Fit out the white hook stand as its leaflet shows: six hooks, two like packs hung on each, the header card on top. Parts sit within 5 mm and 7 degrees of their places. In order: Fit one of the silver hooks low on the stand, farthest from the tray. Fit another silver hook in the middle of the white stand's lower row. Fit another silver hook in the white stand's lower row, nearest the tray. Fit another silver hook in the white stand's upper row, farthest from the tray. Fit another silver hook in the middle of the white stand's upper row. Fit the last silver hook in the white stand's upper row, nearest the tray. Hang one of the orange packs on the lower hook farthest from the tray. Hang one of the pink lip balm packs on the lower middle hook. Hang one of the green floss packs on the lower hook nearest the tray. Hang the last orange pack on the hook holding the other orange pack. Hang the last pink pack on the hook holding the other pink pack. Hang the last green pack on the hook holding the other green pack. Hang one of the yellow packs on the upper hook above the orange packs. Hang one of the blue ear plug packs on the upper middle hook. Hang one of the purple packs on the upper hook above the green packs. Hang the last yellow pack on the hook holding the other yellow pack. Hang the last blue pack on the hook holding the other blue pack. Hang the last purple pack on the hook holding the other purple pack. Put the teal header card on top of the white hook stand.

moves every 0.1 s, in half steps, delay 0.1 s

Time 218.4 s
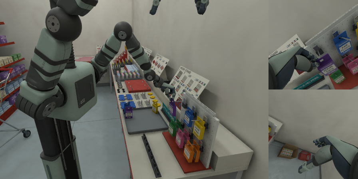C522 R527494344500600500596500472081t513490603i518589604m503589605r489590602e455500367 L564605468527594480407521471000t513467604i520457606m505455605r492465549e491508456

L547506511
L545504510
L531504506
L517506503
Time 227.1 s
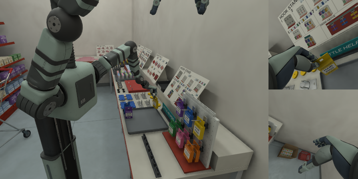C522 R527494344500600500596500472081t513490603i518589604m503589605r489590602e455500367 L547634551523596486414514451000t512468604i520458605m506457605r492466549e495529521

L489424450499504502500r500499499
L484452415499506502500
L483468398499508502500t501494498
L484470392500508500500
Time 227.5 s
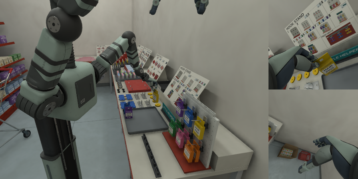C522 R527493344500600500596500472081t513490603i518589604m503589605r489590602e455501367 L545620539522597485412513454000t512468605i520458606m505457605r492465548e494516509

L483472393500508500500r500500501
L480472394497508501500
L479474396497508501500
L484474396499508502500
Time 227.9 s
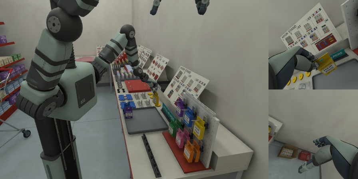C522 R527494344500600500596500472081t513490603i518589604m503589605r489590602e455500367 L542614516521596483410512459000t512469604i520458606m505457605r492465549e492507495

L500476396499510502500
L516476396499508502500
L520478396499508502500
L518482397499508502500
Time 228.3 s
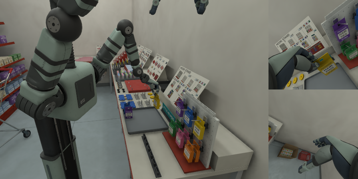C522 R527493344500600500596500472081t513490603i518589604m503589605r489590602e455501367 L543609493519597482407511465000t512469604i520458606m505457605r492465549e490503473

L509486399
L503488403498504499500
L496492406e465500429
L496494410500502500500e465492464
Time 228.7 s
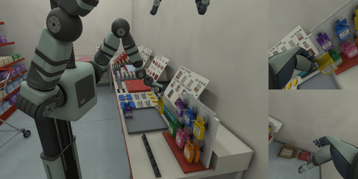C522 R527494344500600500596500472081t513490603i518589604m503589605r489590602e455500368 L546606472518596480406511469000t512469604i520458606m505457605r492465549e483504452

L511494416500502500500e478494485
L531496418500502500500e497500501
L541496420500502500500e515504513
L541496420500502500500e527506518
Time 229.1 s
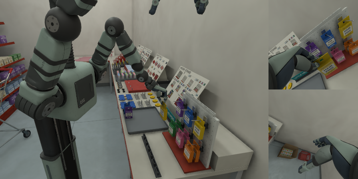C522 R527493344500600500596500472081t513490603i518589604m503589605r489590602e455500367 L549606453517596480405511470000t512469604i520458606m505457605r492465549e481503452

L540494419e531512513
L539496421498502499500e527520493
L539496421e526526483
L537494420500502500500e529528482
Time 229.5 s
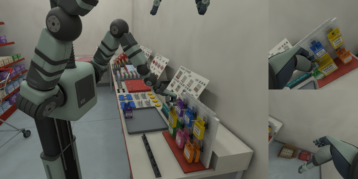C522 R527494344500600500596500472081t513490603i518589604m503589605r489590602e455500368 L559605436517596479405511471000t512469604i520458606m505457605r492465549e486506451

L537494420500502500500e529532482
L536496426e532534484
L529498441e527532485
L521498459500502500500e516524484
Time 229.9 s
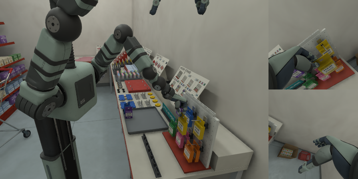C522 R527494343500600500596500472081t513490603i518589604m503589605r489590602e454500368 L567604419516596479405510472000t512469604i520458606m505457605r492465549e492513448

L509498480
L501496494
hold
hold
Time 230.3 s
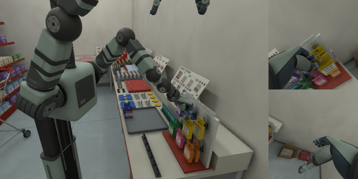C522 R527493344500600500596500472081t513490603i518589604m503589605r489590602e454500368 L569604414516597479404510472000t512469604i520458606m505457605r492465549e493514446

hold
hold
L498500503
L499500506
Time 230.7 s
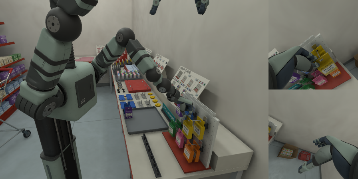C522 R527494344500600500596500472081t513490603i518589604m503589605r489590602e455500368 L569604414516596479404510472000t512469604i520458606m505457605r492465549e493514447

hold
hold
hold
hold
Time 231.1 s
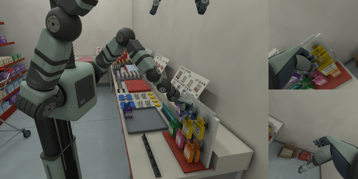C522 R527494344500600500596500472081t513490603i518589604m503589605r489590602e455500368 L569604415516596479404510472000t512469604i520458606m505457605r492465549e493514447

L507502504496502500500
L516506505494504499500
L522506506
L525504509
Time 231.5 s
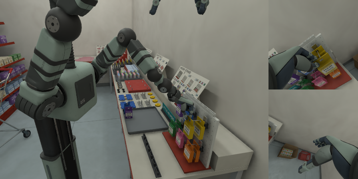C522 R527494344500600500596500472081t513490603i518589604m503589605r489590602e455500368 L572605415516596477404510474000t512469604i520458606m505457605r492465549e495515448

L519504506
L512506503
L506504501
hold
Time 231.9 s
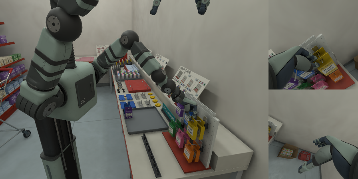C522 R527494344500600500596500472081t513490603i518589604m503589605r489590602e455500368 L576607416516596477404510474000t512469604i520458606m505457605r492465549e498518449

Lt500494498i500502499
hold
hold
hold
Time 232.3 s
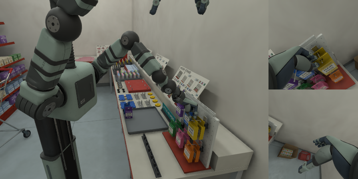C522 R527493344500600500596500472081t513490603i518589604m503589605r489590602e455500368 L576607416516596477404510474000t512468604i520458605m505457605r492465549e498518449

hold
L496498500
hold
hold
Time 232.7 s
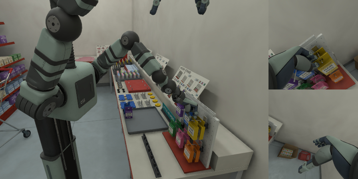C522 R527494344500600500596500472081t513490603i518589604m503589605r489590602e455500368 L576607416516596477404510474000t512468604i521458605m505457605r492465549e497518449

hold
Lt500501499i500499500m500499500
hold
Lt501501499i500499500m501499500
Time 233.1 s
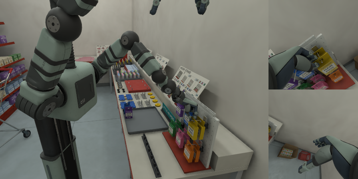C522 R527494344500600500596500472081t513490603i518589604m503589605r489590602e455500368 L576607416516596477404510474000t512469604i521457605m505456605r492465549e498518449

Lt501502500i500499500m501499500
Lt500504500i500499500m500499500
Lt499505501i500499500m500498500
Lt498505501i500499500
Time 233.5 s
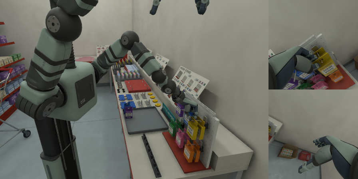C522 R527494344500600500596500472081t513490603i518589604m503589605r489590602e455500368 L576606416516596477404510474004t512472604i521456605m506455605r492465549e497518449

Lt499502500i500499500
Lt499501500i500499500m500498500
Li500499500
Li500499500
Li500499500m500498500
Lt502497500i499494500m500496500r500502506
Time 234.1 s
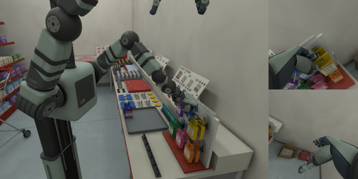C522 R527494344500600500596500472081t513490603i518589604m503589605r489590602e455500368 L576606416516596477404510474010t511476604i521454605m506452605r492465549e497518449

L496490502t502500500i499491500m500494500
L496480502r500500505
L497468501i500496500
L493462500r500500501
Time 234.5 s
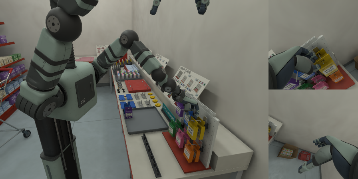C522 R527494344500600500596500472081t513490603i518589604m503589605r489590602e455500368 L576603416516596477404510474017t513475604i520446605m506446605r492466555e496516450

L468462500
L437470501
L415482516500502500500
L407494537500506500500
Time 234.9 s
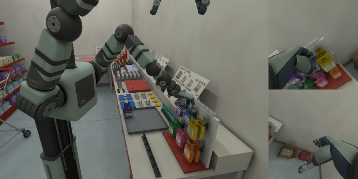C522 R527494344500600500596500472081t513490603i518589604m503589605r489590602e454500368 L565597417516596476404510474017t513476604i520446605m506446605r492467556e488507452

L418508562500512500500
L432522578500516500500
L445530588499520502500
L452532595499524502500
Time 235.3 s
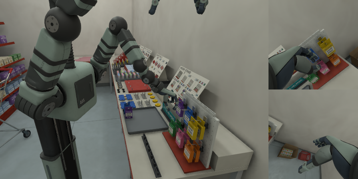C522 R527494344500600500596500472081t513490603i518589604m503589605r489590602e455500367 L550601432514596475402510485017t513476604i520446605m506446605r492467556e484501464

L455530594500524500500
L456530592501524498500
L469532595501524498500
L483534598501526498500
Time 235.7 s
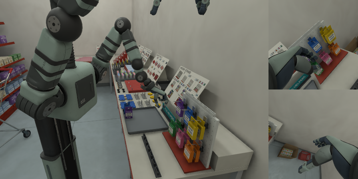C522 R527494344500600500596500472081t513490603i518589604m503589605r489590602e455500367 L541608453510596473401511503017t513476604i520446605m506446605r492467556e488503491

L484532599501526498500
L475530599501524498500e465550632
L461528593500522500500e461532584
L448526586503522499500e472512541
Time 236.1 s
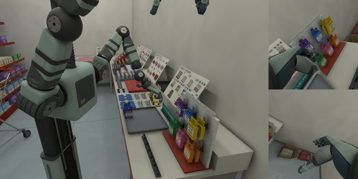C522 R527493345500600500596500472081t513490603i518589604m503589605r489590602e455500367 L536615474505596472403511520017t513476604i520446605m506446605r492467556e482513519

L438526580503522499500e486504517
L433526577501520498500e500506507
L432526578501520498500e512512503
L434526579501522498500e525520501
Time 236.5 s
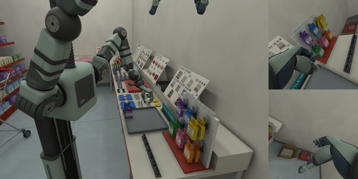C522 R527494344500600500596500472081t513490603i518589604m503589605r489590602e455500367 L522621491502596473407512535017t513476604i520446605m506446605r492467556e481514522

L441528583501522498500e536534505
L449528588501522498500e538546515
L453526590501522498500e517550531
L452526592499522497500e495550545
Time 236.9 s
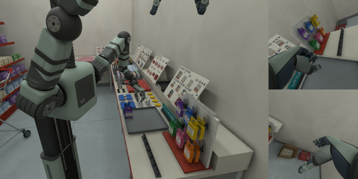C522 R527494344500600500596500472081t513490603i518589604m503589605r489590602e455500367 L511627510498596473415512551017t513476604i520446605m506446605r492467556e487523525

L450526591498520499500
L450526591500520500500
L452526592501522498500
L453526590501522498500
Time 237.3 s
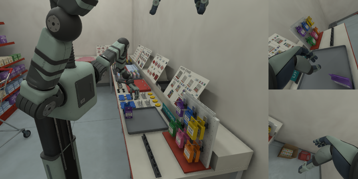C522 R527493344500600500596500472081t513490603i518589604m503589605r489590602e455500367 L501633531495596473424513564017t513476604i520446605m506446605r492467556e482534536

L458526582501520498500
L464528571501520498500
L472532549501518498500
L484534523501512498500
